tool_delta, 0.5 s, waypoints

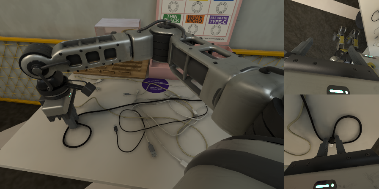R -216 348 263, 0 100 0, 20 0 -98, 23. L -377 -48 -146, 0 100 0, 77 0 64, 110. Base. Head -40 42. Camera 364, 0 67 74, 100 0 0

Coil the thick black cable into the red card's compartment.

R499499478500500560540 L501500500500500500500 B500500500
